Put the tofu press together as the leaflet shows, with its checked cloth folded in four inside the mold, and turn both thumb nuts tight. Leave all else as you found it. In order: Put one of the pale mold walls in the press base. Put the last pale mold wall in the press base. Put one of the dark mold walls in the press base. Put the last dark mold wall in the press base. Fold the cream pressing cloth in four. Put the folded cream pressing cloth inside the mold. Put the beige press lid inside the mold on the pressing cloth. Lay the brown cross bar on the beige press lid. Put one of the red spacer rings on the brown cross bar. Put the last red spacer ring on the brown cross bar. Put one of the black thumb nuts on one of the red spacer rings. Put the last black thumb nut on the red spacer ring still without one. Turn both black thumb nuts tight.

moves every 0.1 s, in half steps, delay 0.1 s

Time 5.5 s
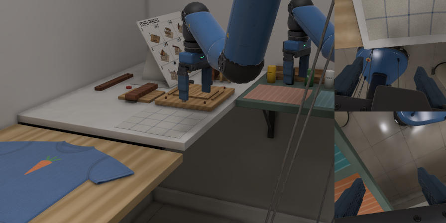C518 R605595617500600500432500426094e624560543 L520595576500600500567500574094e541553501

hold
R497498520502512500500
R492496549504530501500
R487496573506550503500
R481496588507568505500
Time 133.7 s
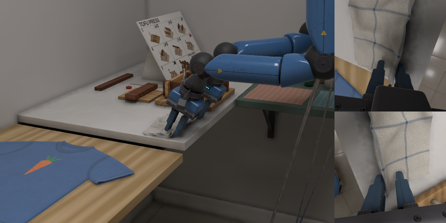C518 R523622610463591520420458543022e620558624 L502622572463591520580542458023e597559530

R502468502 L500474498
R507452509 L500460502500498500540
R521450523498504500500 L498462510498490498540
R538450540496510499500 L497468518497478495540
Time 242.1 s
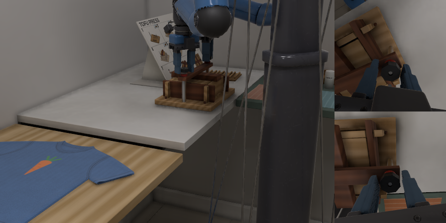C518 R539592690500600500531500595042e606543647 L514592640500600500411500454042e530537562

R500498500500430500500 L500498498502428500500
R500500500500400500500 L500500500502400500500
R500500498500392500500 L500500500500392500500
R500500498500390500500 L500500500500390500500
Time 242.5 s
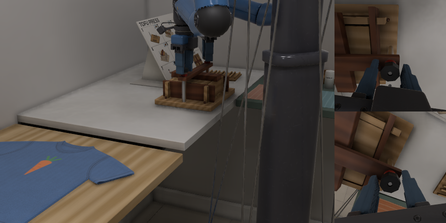C518 R539592690500600500476500597042e606543647 L514592640500600501450500414042e531537561

R500500500500390500500 L500500502500390500500
R500500500500390500500 L500500502500390500500
R500498500500390500500 L500500500500390500500
R500498500500390500500 L500500498500390500500
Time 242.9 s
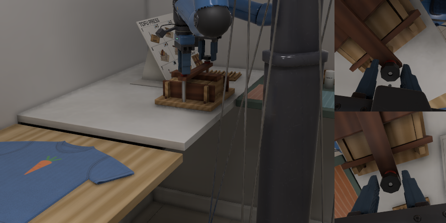C518 R539592690500600500411500546042e606543647 L514592640499600500531500405042e530537562

R500500500500390500500 L500498498500390500500
R500500500500390500500 L500498500500390500500
R502500500500390500500 L500500500502390500500
R502500500500390500500 L500500500502390500500
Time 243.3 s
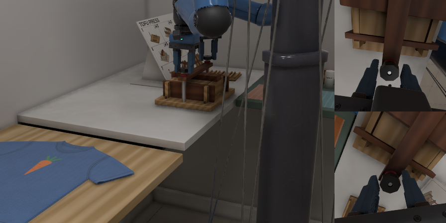C518 R539592690499600500407499464042e606543647 L514592640499600500592501461042e530537562

R500500500500390498500 L500500500500390498500
R498500500500390498500 L500500500500390498500
R498500500500390500500 L500500500500390500500
R500500498500390500500 L500500498500390500500
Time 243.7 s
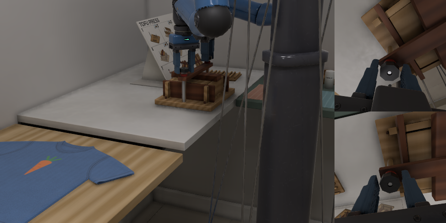C518 R539592690500600500465500406042e605543647 L514592640500600500590500543042e531537562

R502500500500390500500 L500500500500390500500
R502500500500390500500 L500500500500390500500
R500500500500390500500 L500500500502390500500
R500498500500392500500 L500498500502392500500
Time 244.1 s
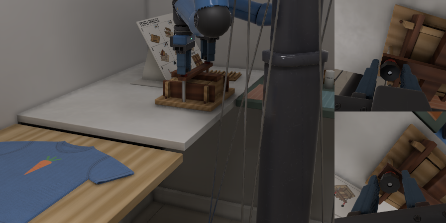C518 R539592690500600500547500412042e605543647 L514593640500600500528500596042e531537562

R500498500500390500500 L500498500500390500500
R500498500500390500500 L500500500500390500500
R500500500500390500500 L500500500500390500500
R500500500500390500500 L500498500502390500500
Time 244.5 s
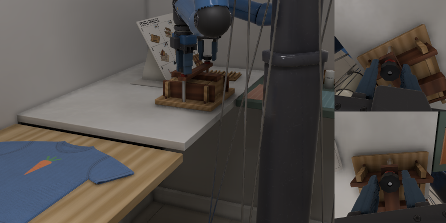C518 R539592690500600500597500476042e605543647 L514592640499600500447500585042e531537562

R500500500500390500500 L502498500502390500500
R500500500500416500500 L502500500500416500500
R500500500500460500500 L500500500500460500500
hold
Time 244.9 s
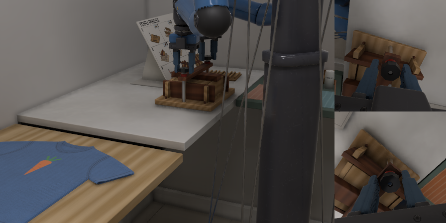C518 R539592690501600500590500544042e605543647 L514592640499600500405500531042e530537562

hold
hold
R500500500500500500460 L500500500500500500460
R500500500500500500460 L500500500500500500460
R500498500500502500460 L500500500500500500460
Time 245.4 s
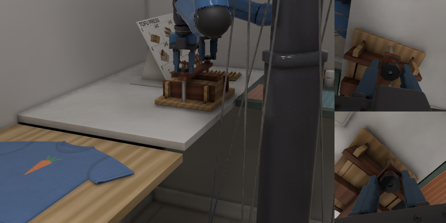C518 R539592690501600500589500545040e605543647 L514592640499600500404499530042e530537562

R500498500500502500467
L500500500500500500464
hold
R500498498500524502500 L502500500500526500500
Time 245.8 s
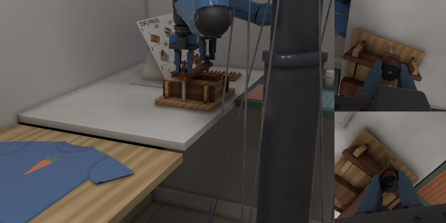C518 R539592690501600500589499545031e605543647 L514592640499600500404499530031e530537562

R500498498500570502500 L500500500500572500500
R500498498500600500500 L500500500500600500500
R500498500500610500500 L500500500500610500500
R500498500500610500500 L500500500498610500500
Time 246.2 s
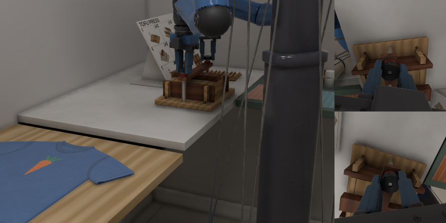C518 R539592690500600500600500490031e605543647 L514592640499600500435499576031e531537561

R500498500500610500500 L500500500498610500500
R500498500500610500500 L500500500498610500500
R500498498500610500500 L500500500498610500500
R500498498500610500500 L500500500498610502500
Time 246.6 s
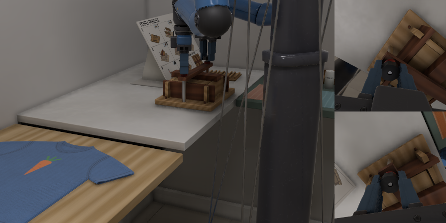C518 R539592690500600499559500419031e605543647 L514592640500600501514499599031e531537561

R500498498500610500500 L500500500500610502500
R500498498500610500500 L500500500500610502500
R500498498500610500500 L500500500500610502500
R500498498500610500500 L500500500500610502500
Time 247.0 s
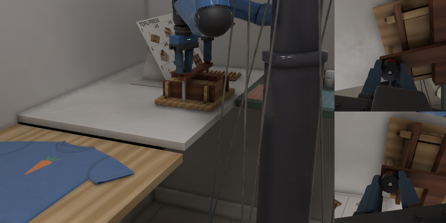C518 R539592690500600500478500402031e606543647 L514593640500600501583500555031e531537561

R500498498500610500500 L500500502500610502500
R500500498500610500500 L500500502500610502500
R500500498500610500500 L500500502500612502500
R500498498500610500500 L500500502500610502500
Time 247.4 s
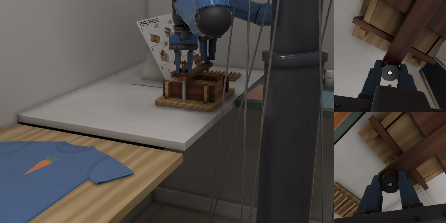C518 R539593690499600500413500451031e606543647 L514593640500600500597500474031e531537562

R500498498500610500500 L500500502500610502500
R500498498500610500500 L502500502502610502500
R500498498500610500500 L502500502502610502500
R500498498500610500500 L502500500502610502500
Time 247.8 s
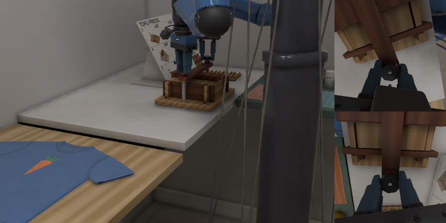C518 R539593690500600500406500533031e606543647 L514593640500600500545500411031e531537562

R500498498500610500500 L502500500502610502500
R500498500500610500500 L502500500502610502500
R500500500500610500500 L500500500502610500500
R500500500500610500500 L500500500502612500500
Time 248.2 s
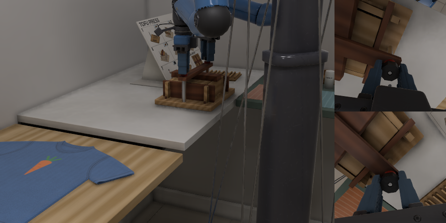C518 R539593690500600501463499593031e606543647 L514593640500600500463500407031e531537562

R500500500500610500500 L500500500502610500500
R500500500500584500500 L500500500502584500500
R500500500500540500500 L500500500502540500500
hold
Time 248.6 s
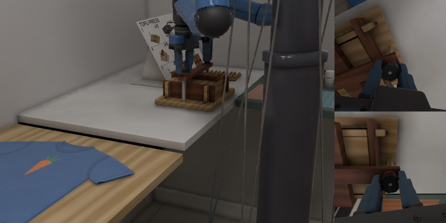C518 R539593690500600500530499595031e605543647 L514593640500600500412500452031e531537562

hold
R500500500500500500514 L500500500502500500514
R500500500500500500511 L500500500502500500511
hold
hold
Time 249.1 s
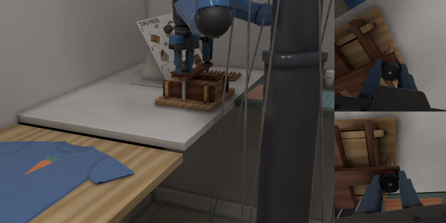C518 R539593690500600500532499595031e605543647 L514593640500600500411500454039e531537562

L500500500500500500500
hold
R502498498500492500500 L500498500500492500500
R502498498500452500500 L500498500500452500500
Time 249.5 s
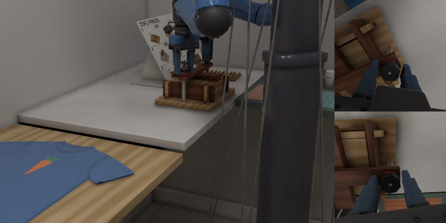C518 R539593690500600500532499595042e605543647 L514593640500600500411500454042e531537562

R500500500500410500500 L500500500500410500500
R500500500500392500500 L500500500500392500500
R500498500500390500500 L500498500502390500500
R500498500498388500500 L502498500502390500500
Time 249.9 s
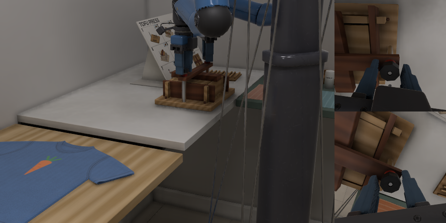C518 R539593690500600501475499597042e606543647 L514593640500600500451500413042e531537562

R500500500498388500500 L502500500500388500500
R500500500500388500500 L500500500500388500500
R500500500500388500500 L500500500500388500500
R500500500500390500500 L500500500500388498500
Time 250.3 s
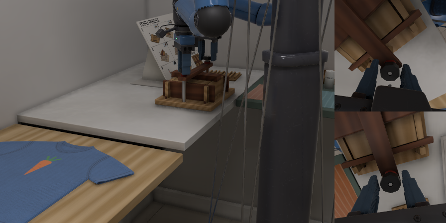C518 R539592690500600500410500544042e606543647 L514593640499600500533501406042e531537562

R500500502500390500500 L500500500500390498500
R500500500500388500500 L500500500500388500500
R500500500500388500500 L502498500500388500500
R500500500500388500500 L500498500500388500500
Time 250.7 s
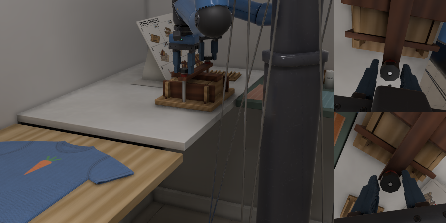C518 R539593690500600500408500462042e605543647 L514593640500600500593500463042e531537562

R500498500500390500500 L500500500500390500500
R500498500500390500500 L500500500500390500500
R500500500500388500500 L500500500500388500500
R500500500500388500500 L500500500502388500500
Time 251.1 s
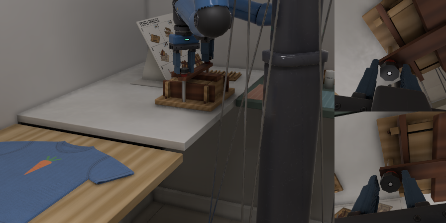C518 R539592690500600500468500405042e605543647 L514593640499600500589501546042e531537562

R500500500500388500500 L500500498502388500500
R500500498500388500500 L500498498500388500500
R500500498500388500500 L500498500500388498500
R500500500500390500500 L500500502502390500500
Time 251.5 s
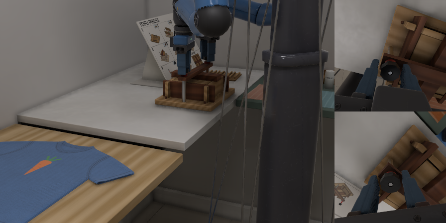C518 R539593690500600500551500414042e605543647 L514593640499600500523500597042e531537562

R500500500500398500500 L500500500500398500500
R500500500500436500500 L500500500500436500500
R500500500500478500500 L500500500500478500500
hold
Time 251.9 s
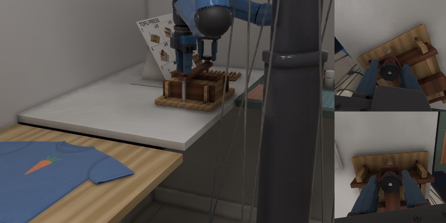C518 R539593690500600499595499467042e605543647 L514593640499600500455500589042e531537562

hold
R500498500502500500460 L500498500500500500460
R500498500502500500460 L500498500500500500460
R500500498500500500460 L500500500500500500460
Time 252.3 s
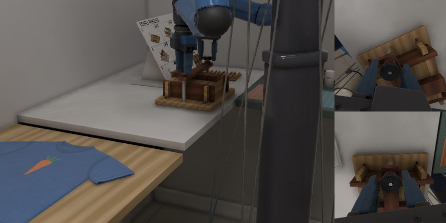C518 R539593690500600500595500469042e605543647 L514593640500600500453500588042e531537562

hold
R500500500 L500500500500500500464
R500500500500500500469
R500500500500508500500 L500500500500508500500
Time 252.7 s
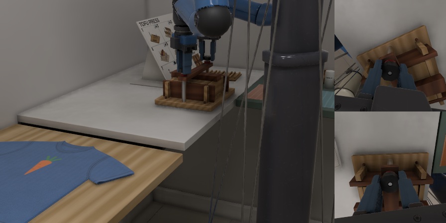C518 R539593690500600500595500469031e605543647 L514593640500600500453500588031e531537562

R500500500500546500500 L500500500500546500500
R502500500500584500500 L500500500500584500500
R502500500500600500500 L502500500500602500500
R502500500500604500500 L502500500500606500500
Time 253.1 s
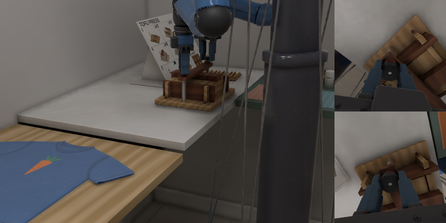C518 R539593690500600500573500432031e605543647 L514593640500600500495500600031e531537562

R502500500500604500500 L502500500500606500500
R500500500500604500500 L502500500500604500500
R500500500500604500500 L500500500500604500500
R500500500500604500500 L500500500500606500500
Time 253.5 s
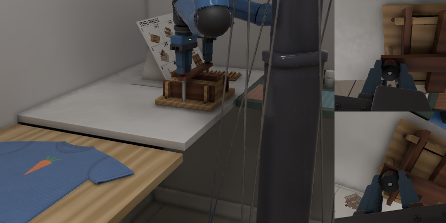C518 R539593690500600500502500400031e605543647 L514593640500600500569500572031e531537562

R500500500500604500500 L502500500500606500500
R500500500500604500500 L502500500500604500500
R500500500500604500500 L502500500500604502500
R500500498500604500500 L502502500500606502500
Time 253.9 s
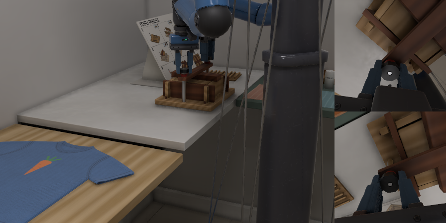C518 R539593690500600500430500429031e605543647 L514593640500600500600500500031e531537562

R500500498500604500500 L502502500500606502500
R500500498500604500500 L502502500500604502500
R500500498500604500500 L502500500500604502500
R500500498500604500500 L500500500500606502500
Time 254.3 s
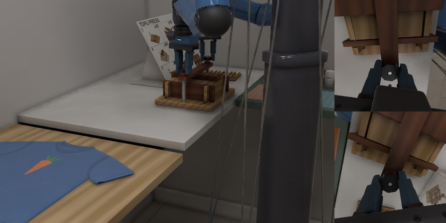C518 R539593690500600500400500501031e605543647 L514593640500600500569500428031e531537562

R500500498500604500500 L500500500500606502500
R500500498500604500500 L500500500500606502500
R500500498500604500500 L500500500500606502500
R500500498500598500500 L500502500500600502500
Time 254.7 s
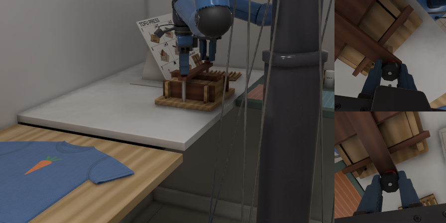C518 R539593690500600500430500571031e606543647 L514593640500600500496500400031e531537562

R500500498500562500500 L500502500500562502500
R500500500500526500500 L500502500500524500500
hold
hold
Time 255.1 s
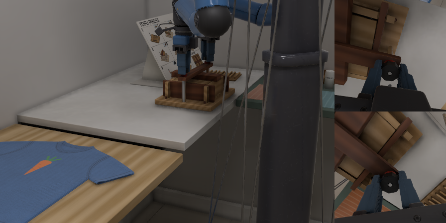C518 R539593690500600500459500591031e606543647 L514593640500600500462500407031e531537562

R500500500500506500514 L500500500500506500514
hold
hold
hold
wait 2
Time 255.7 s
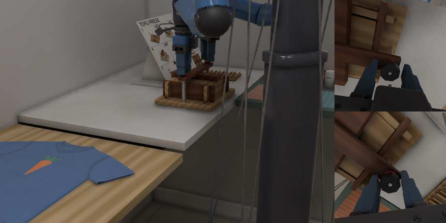C518 R539593690500600500460500592045e606543647 L514593640500600500460500408045e531537562

R500496500 L502498498
R502476500 L500486498
R502456500 L500470500
R509454497502500502500 L500464500
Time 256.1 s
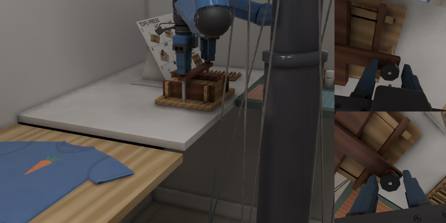C518 R539591690500600500461500592045e606543647 L514592640500600500460500409045e531537562

R519462493507500509500 L500462500
R541472484516500525500 L502466500
R560476479525500538500 L502474500
R562484477523500536500 L502484498
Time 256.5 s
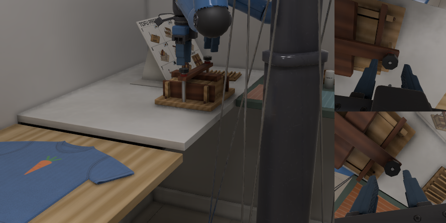C518 R543582688490599507462490592045e614545642 L514584640500600500460500409045e530538562

R551494481514500524500
R526500490506500513500
R504502499
hold
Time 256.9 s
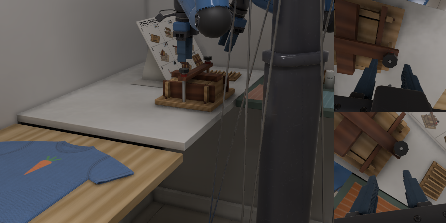C518 R554580684471594518466472590045e633545628 L515582640499600500460500409045e530538563

R498502502500500498500
hold
hold
hold
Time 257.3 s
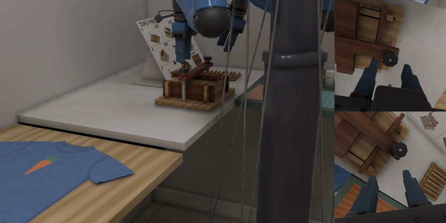C518 R553580685471594519466472590045e633545628 L514582640500600500460500409045e530538563

hold
R500500500
R500500500
hold
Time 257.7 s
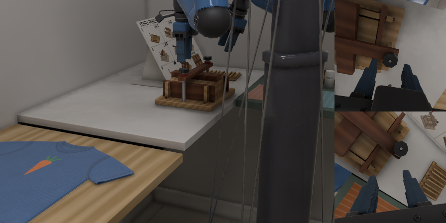C518 R554580684471594519466472590045e633545628 L514582640500600500460500409045e530538563

hold
hold
R512494502 L474486512506500503500
R523488506 L445474526509500505500
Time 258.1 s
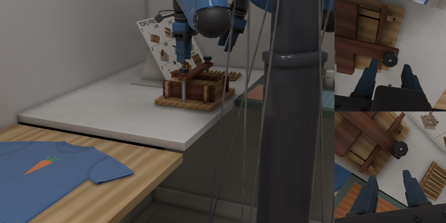C518 R554580684471594519466472590045e633545628 L514582640500600500460500409045e530538563

R533482511 L432464534511500508500
R534480513 L430460536513500508500
R530484513 L436464533511500508500
R523488510 L447472526509500507500
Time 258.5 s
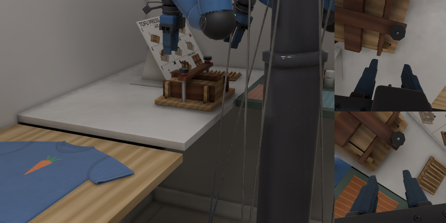C518 R561577686471594519466472590045e635545626 L501575647495599509459506409045e535541573

R512494504 L469484516
L489494504
hold
hold
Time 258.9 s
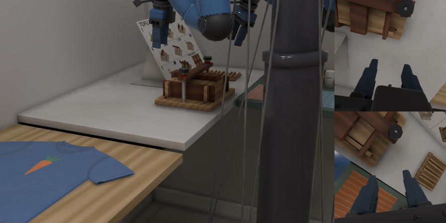C518 R564575688471594519466472590045e636545624 L493571651492599513459509409045e535543579

hold
hold
R500500502
hold
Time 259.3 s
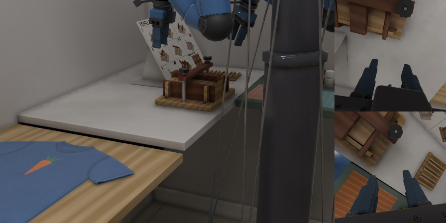C518 R564575688471594519466472590045e636545624 L493571651492599513459509409045e535543579

hold
hold
hold
hold
